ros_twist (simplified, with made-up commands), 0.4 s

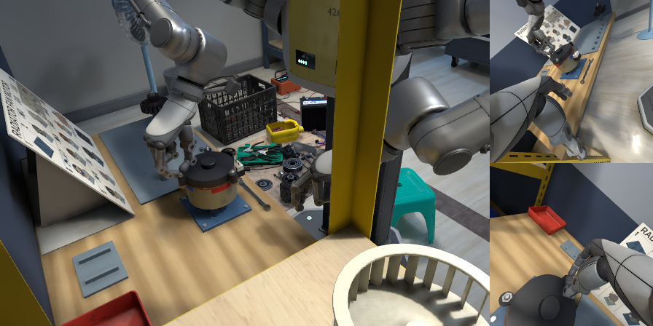R 589 12 110, 0 0 -100, 100 0 0, 0, tips 18 42 123, 19 59 124, 7 48 70, -11 46 62. L 428 265 67, 0 0 -100, -56 83 0, 104, tips 9 10 133, 26 -112 134, 7 -112 135, -11 -43 71. Base. Camera 901 584 553, -53 -63 -56, -72 69 -8

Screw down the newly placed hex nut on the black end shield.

right_twist: {linear: {x: 0.000, y: 0.001, z: 0.000}, angular: {x: 0.00, y: -0.02, z: -0.68}}
right_gripper: {position: 0.001}
right_thumb: {thumb_x: 0.000, thumb_y: 0.000, thumb_z: 0.000}
right_index: {index_x: 0.000, index_y: 0.000, index_z: 0.000}
right_middle: {middle_x: 0.000, middle_y: 0.001, middle_z: -0.003}
right_ring: {ring_x: 0.000, ring_y: 0.001, ring_z: -0.002}
left_twist: {linear: {x: 0.000, y: 0.000, z: 0.000}, angular: {x: 0.00, y: 0.00, z: 0.00}}
left_gripper: {position: 0.103}
left_thumb: {thumb_x: 0.000, thumb_y: 0.000, thumb_z: 0.000}
left_index: {index_x: 0.000, index_y: 0.000, index_z: 0.000}
left_middle: {middle_x: 0.000, middle_y: 0.000, middle_z: 0.000}
left_ring: {ring_x: 0.000, ring_y: 0.000, ring_z: 0.000}
cmd_vel: {linear: {x: 0.000, y: 0.000}, angular: {z: 0.000}}
